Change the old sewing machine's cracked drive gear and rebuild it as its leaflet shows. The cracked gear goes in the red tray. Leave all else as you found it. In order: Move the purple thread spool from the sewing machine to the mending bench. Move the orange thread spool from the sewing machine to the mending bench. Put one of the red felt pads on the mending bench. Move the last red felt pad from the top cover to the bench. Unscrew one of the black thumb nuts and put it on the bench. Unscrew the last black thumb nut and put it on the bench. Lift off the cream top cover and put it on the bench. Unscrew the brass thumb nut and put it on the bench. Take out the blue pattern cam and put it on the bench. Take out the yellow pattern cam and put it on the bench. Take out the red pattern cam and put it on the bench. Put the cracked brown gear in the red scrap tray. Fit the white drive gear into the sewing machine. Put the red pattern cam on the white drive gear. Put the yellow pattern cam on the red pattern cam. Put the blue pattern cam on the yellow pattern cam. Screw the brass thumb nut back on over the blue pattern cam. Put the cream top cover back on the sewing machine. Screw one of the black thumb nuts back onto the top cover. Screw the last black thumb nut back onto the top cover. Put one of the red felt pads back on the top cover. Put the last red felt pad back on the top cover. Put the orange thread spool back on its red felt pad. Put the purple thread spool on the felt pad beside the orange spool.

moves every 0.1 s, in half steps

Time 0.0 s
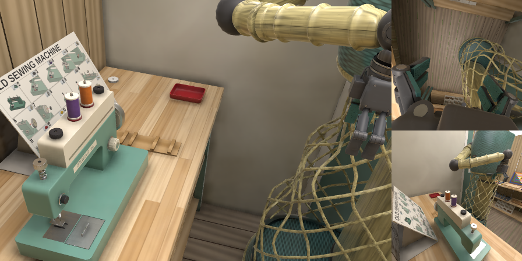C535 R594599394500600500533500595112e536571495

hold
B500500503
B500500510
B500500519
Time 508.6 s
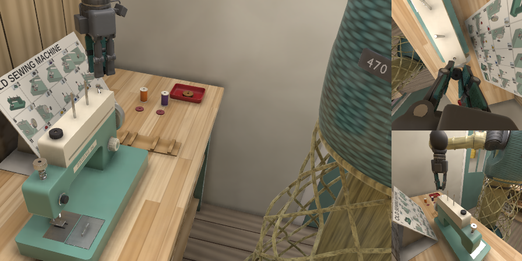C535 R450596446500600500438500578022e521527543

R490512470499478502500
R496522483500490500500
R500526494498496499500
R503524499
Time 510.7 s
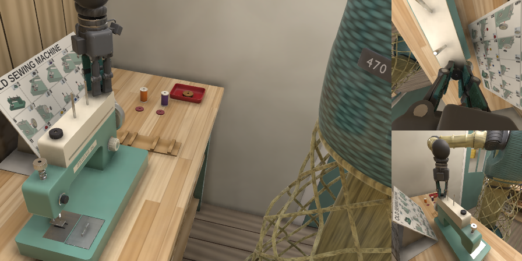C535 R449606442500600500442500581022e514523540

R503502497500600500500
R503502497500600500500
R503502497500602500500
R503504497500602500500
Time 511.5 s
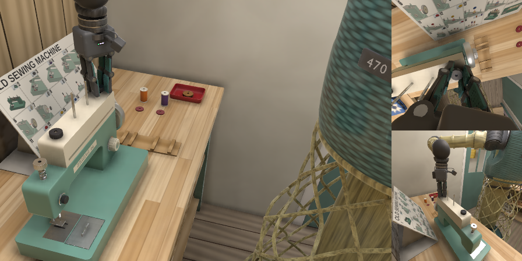C535 R449606442500600500579500562022e514524540

R503502499500602500500
R503502499500600500500
R503502497500600500500
R503502499500602500500
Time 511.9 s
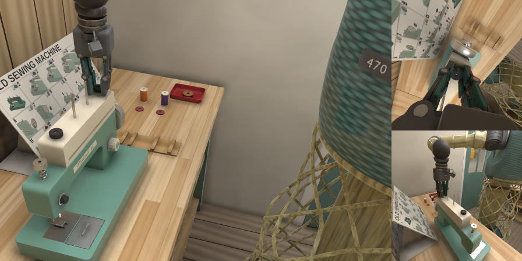C535 R449606442500600500599500490022e514524540

R503502499500602500500
R503502499500602500500
R503502497500602500500
R503502497500602500500
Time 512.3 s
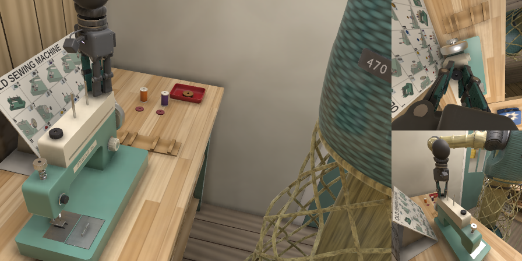C535 R449606442500600500564500423022e514524540

R503502497499602502500
R503502497500600500500
R503502497500600500500
R503502497500602500500
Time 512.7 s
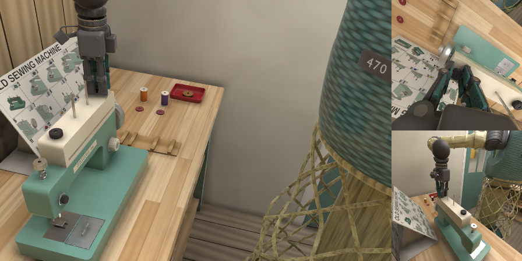C535 R449606442500600500493500400022e514524540

R503502497500602500500
R503502497500602500500
R503502497500602500500
R503502497500600500500
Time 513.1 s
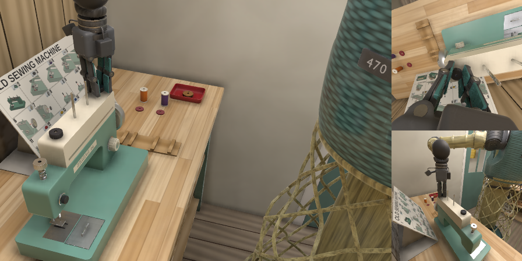C535 R449606442500600500425500434022e514525540

R503502497500600500500
R503502497500600500500
R503502497499600502500
R503502497500576500500
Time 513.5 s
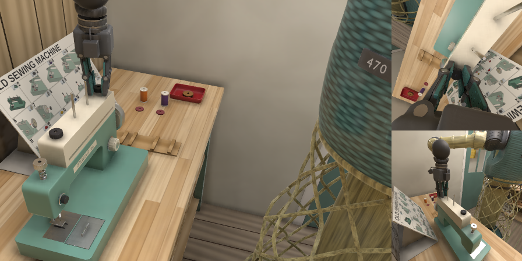C535 R449606442500600500400500504022e514525540

R503502497500534500500
hold
R503502497500502500500
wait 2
R503498497
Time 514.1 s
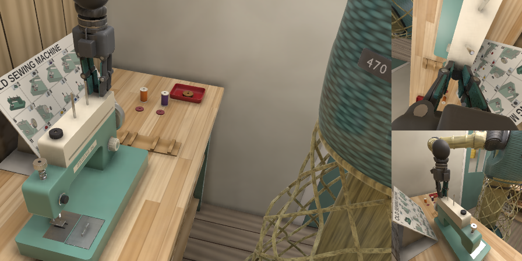C535 R449606442500600500402500519022e514525540

R503494497
R503492497
hold
hold
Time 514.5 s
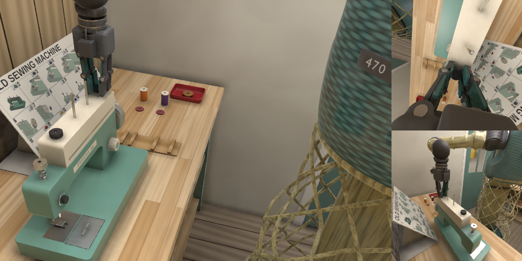C535 R449606442500600500402500519022e515525540

R501494496
R501496496500500500515
R501498496500500500513
hold
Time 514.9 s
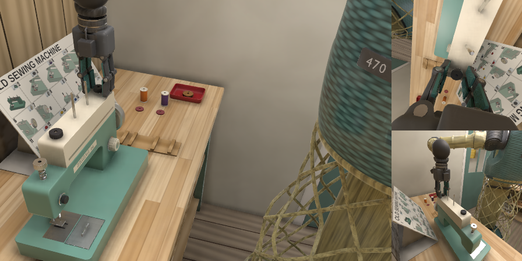C535 R449606442500600500402500519035e514525540

hold
R503500499500494500500
R502500501500458500500
R500500500500420500500
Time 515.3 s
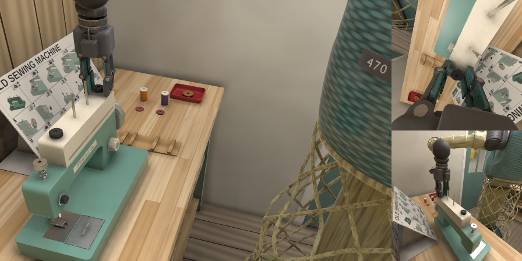C535 R450606442500600500400500497035e514525540

R500500500500404500500
R501498498500402500500
R501498498500402500500
R501500498500402500500
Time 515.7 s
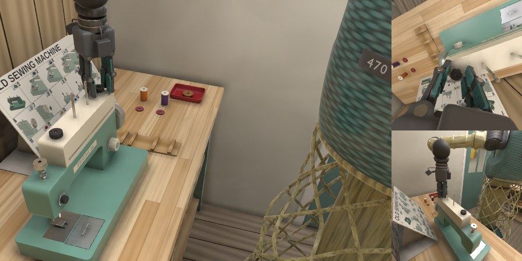C535 R449606442500600500429500429035e514525540

R500500500500404500500
R500498500500404500500
R503498499500402500500
R503498499500402500500e500494500
